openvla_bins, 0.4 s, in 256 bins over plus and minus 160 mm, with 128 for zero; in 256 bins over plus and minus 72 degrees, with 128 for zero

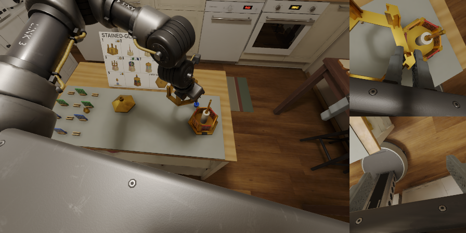R 456 10 362, 0 51 86, 97 22 -13, 110. L 73 -84 565, 34 17 93, 70 61 -37, 15. Base. Head 15 59. Camera 684, 0 -51 -86

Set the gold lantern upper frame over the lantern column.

128 128 128 128 128 128 255 185 133 84 129 136 142 0 128 128 128 128 128
